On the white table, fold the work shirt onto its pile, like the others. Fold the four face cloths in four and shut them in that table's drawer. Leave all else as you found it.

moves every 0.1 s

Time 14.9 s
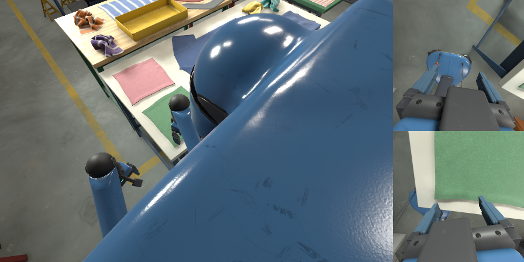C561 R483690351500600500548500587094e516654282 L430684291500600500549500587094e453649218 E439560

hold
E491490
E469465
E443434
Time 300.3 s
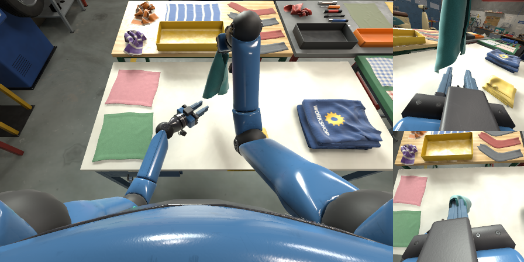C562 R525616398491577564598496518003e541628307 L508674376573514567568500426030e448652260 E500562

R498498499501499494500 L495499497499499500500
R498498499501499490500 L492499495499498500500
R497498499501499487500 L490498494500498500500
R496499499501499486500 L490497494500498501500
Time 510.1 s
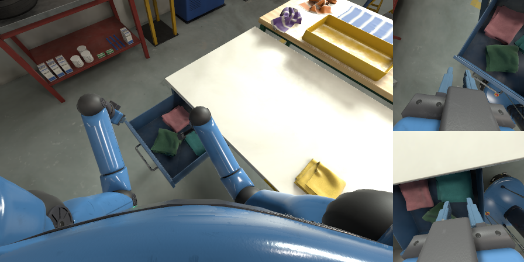C562 R505687343504598519564512424040e541650265 L414667354494592539586525455027e439651264 E500562

R508465497503499503500
R510476496503499503500
R515485496503500502500
R521491497502499501503
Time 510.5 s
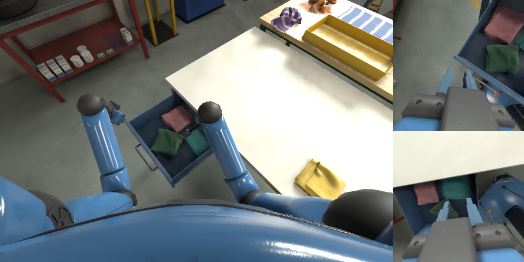C562 R508675342500597524565518426039e544651263 L414667354494592539586525455027e439651264 E500562

R528494498502499501500
R535494498502500501504
R541495498502500501500
R544496498502499501505
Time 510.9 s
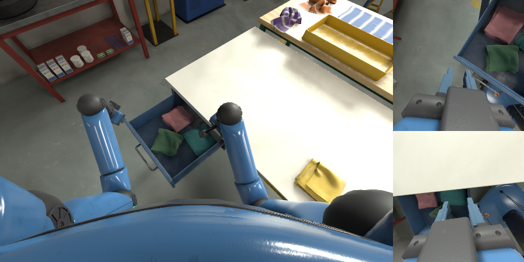C562 R525672340498596527565522427043e549652257 L414667354494592539586525455027e439651264 E500562

R547496497502499500500
R550496497502499500500
R551497495502499501500
R551498494502500501500
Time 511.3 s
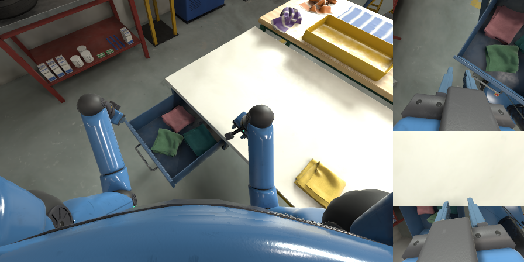C562 R547671339495595530566526429044e552653251 L414667354494592539586525455027e439651264 E500562

R550498492502500500500
R548498490502499500505
R544499488502499500500
R540499485502500500500
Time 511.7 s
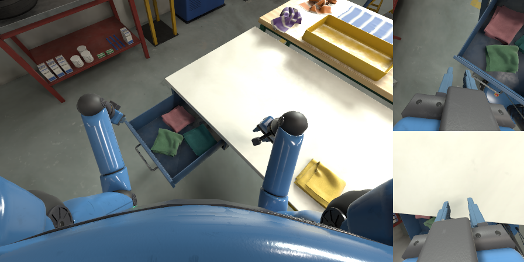C562 R565670336494594533566529431044e553653247 L414667354494592539586525455027e439651264 E500562

R537500482502500499500
R535500480501500497505
R534500478501500495497
R534500477501501495500
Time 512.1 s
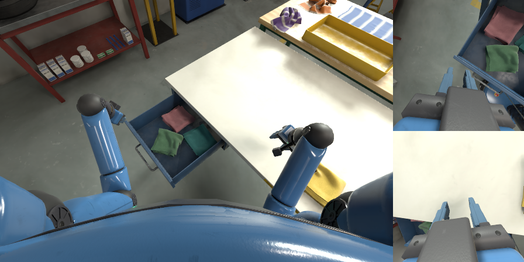C562 R584670326496593536567529432049e552653243 L414667354494592539586525455027e439651264 E500562

R534501476501501495500
R535502475501500495500
R535501473501500495500
R534501472501501495500
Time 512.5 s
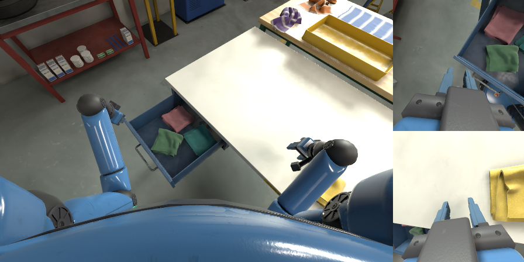C562 R600670315503592538569526433046e549653241 L414667354494592539586525455027e439651264 E500562

R534502472501501495500
R533502471501500495500
R531502470501500495500
R530503470501500495500
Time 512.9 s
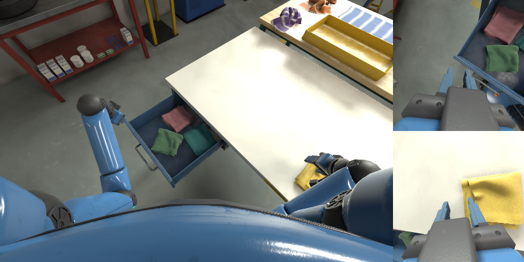C562 R614671302509591541571523433046e547653242 L414667354494592539586525455027e439651264 E500562

R528504469498500498500
R526506467496500501500
R524509466495500502500
R522511467494500503500
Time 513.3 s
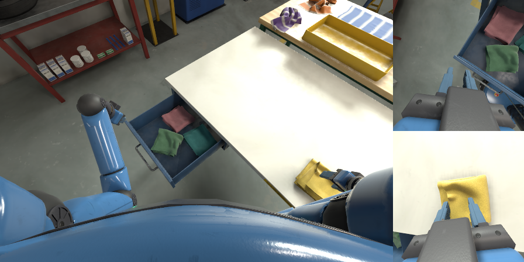C562 R626674287509592538571520433046e551653245 L414667354494592539586525455027e439651264 E500562

R518510473495500503500
R512507480496500502500
R506503489
hold
